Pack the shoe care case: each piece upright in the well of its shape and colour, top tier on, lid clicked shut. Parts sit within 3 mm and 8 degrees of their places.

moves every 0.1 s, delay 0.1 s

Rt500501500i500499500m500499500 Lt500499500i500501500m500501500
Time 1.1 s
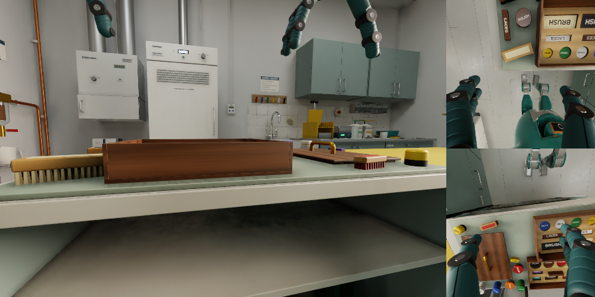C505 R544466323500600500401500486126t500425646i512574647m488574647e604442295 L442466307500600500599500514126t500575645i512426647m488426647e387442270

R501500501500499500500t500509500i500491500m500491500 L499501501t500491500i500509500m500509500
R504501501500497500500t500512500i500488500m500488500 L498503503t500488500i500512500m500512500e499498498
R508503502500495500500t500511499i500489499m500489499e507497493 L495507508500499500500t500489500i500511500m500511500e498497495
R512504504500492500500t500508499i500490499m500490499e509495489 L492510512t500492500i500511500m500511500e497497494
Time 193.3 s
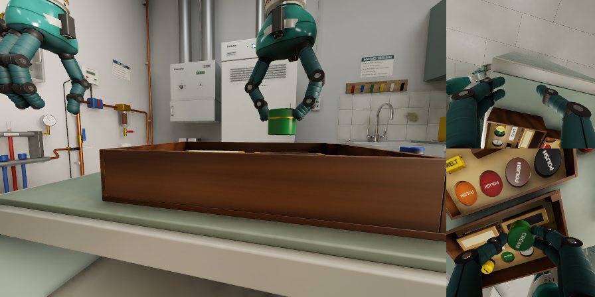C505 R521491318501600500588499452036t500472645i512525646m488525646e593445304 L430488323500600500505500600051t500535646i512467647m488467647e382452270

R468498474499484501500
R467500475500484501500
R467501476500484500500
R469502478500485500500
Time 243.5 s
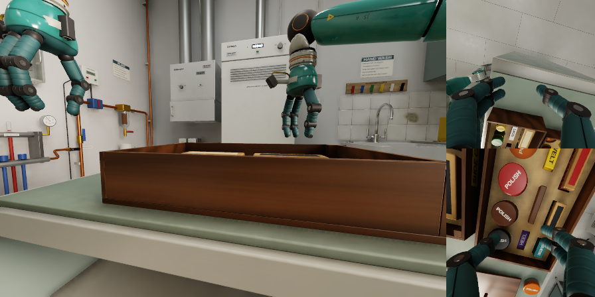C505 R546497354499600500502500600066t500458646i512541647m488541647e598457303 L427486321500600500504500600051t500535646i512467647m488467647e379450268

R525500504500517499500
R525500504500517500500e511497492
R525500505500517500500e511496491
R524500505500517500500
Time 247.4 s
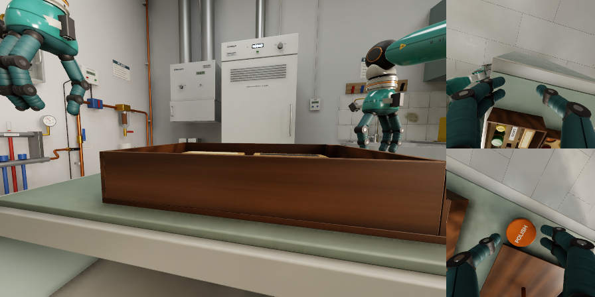C505 R600508364500600500597500525066t500458646i512541647m488541647e613460291 L427486321500600500504500600051t500535646i512467647m488467647e379450268

R500506500
R500506500
R500505500
R500505500
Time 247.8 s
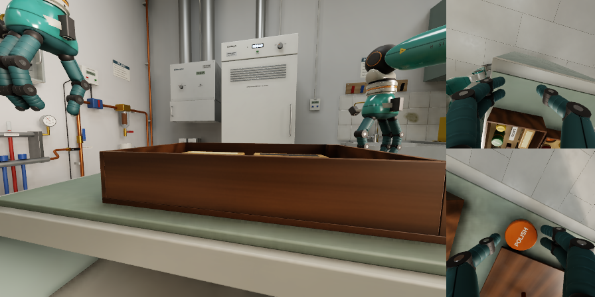C505 R600511364500600500597500525066t500458646i512541647m488541647e614460291 L427486321500600500504500600051t500535646i512467647m488467647e379450268

hold
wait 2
Rt500505500i500495500m500495500
hold
R500501500t500505500i500495500m500495500
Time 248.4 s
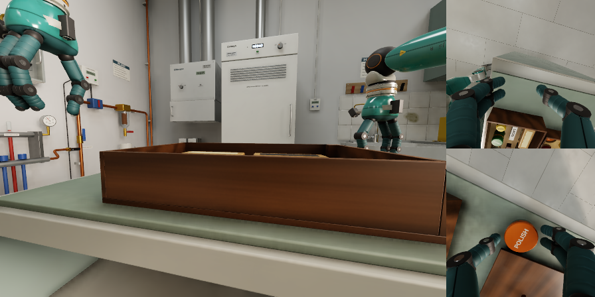C505 R600512364500600500597500525062t500460646i512539647m488539647e614461291 L427486321500600500504500600051t500535646i512467647m488467647e379450268

Rt500505500i500495500m500495500
Rt500505500i500495500m500495500
Rt500505500i500495500m500495500
Rt500501500i500494500m500499500
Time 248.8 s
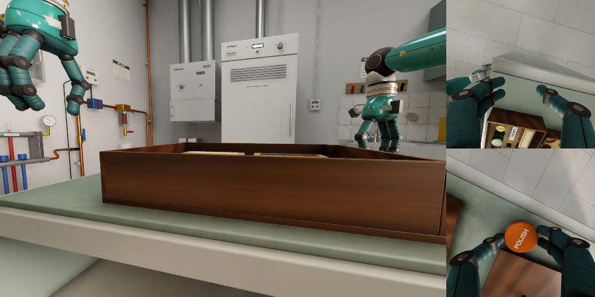C505 R600512364500600500597500525051t500465646i512532647m488533647e614461291 L427486321500600500504500600051t500535646i512467647m488467647e379450268

Rt500504499i500497499m500497499
Rt500508498i500495499m500494499
Rt500513497i500492498m500491498
hold
Ri500491498m500491498
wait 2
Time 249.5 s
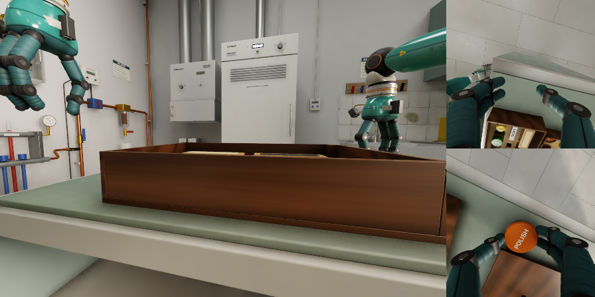C505 R600512364500600500597500525048t500467645i512532647m488532646e614461291 L427486321500600500504500600051t500535646i512467647m488467647e379450268

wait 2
R501496500
R501491500
R500483500
R498476500e496489501
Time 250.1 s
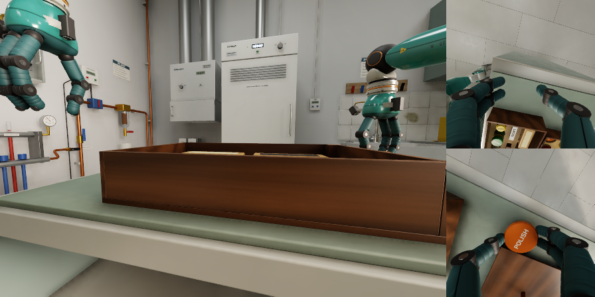C505 R600508364500600500597500525048t500467645i512532647m488532646e613459291 L427486321500600500504500600051t500535646i512467647m488467647e379450268

R491472499500499500500
R482471499
R470482498500497500500
R461495496499496500500
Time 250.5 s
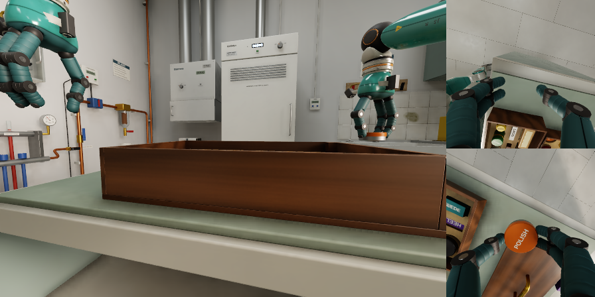C505 R595498363500600500596500527048t500467645i512532647m488532646e613456293 L430487323500600500505500600051t500535646i512467647m488467647e381452270

R458499496499496501500
R459499497500496501500
R459499497500496501500
R458499496499496501500
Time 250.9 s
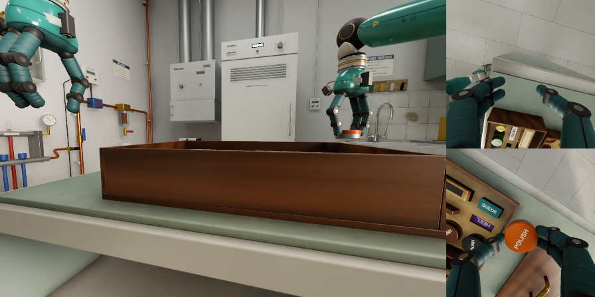C505 R577498362499600500594501533048t500467645i512532647m488532646e609457297 L430487323500600500505500600051t500535646i512467647m488467647e382452270

R458500496499496500500
R458502497500496501500
R459501497500496501500e483498512
R459500497500496501500
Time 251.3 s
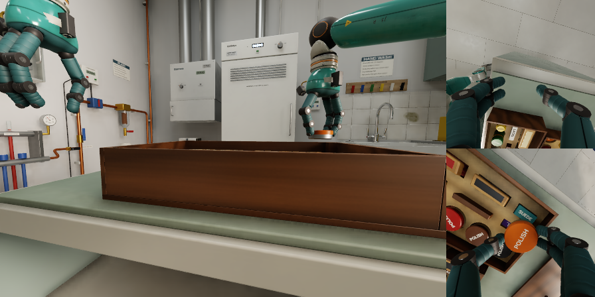C505 R558498360498600499592502539048t500467645i512532647m488532646e602457302 L430487323500600500505500600051t500535646i512467647m488467647e381451270

R458500497500496501500
R458501497499496501500
R459498497500496501500
R459498496500496501500
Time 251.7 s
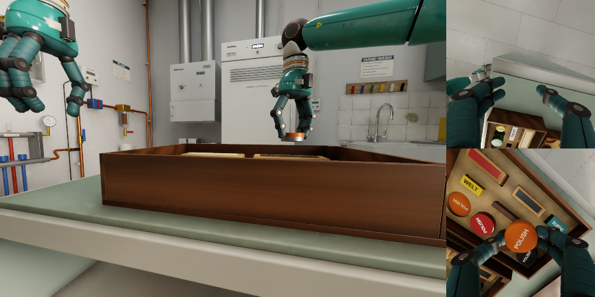C505 R539498358497600498590503544048t500467645i512532647m488532646e592457306 L427487321500600500504500600051t500535646i512467647m488467647e379450268

R458498495500496501500
R459499495500496500500
R459501496500496500500
R459502496500496501500
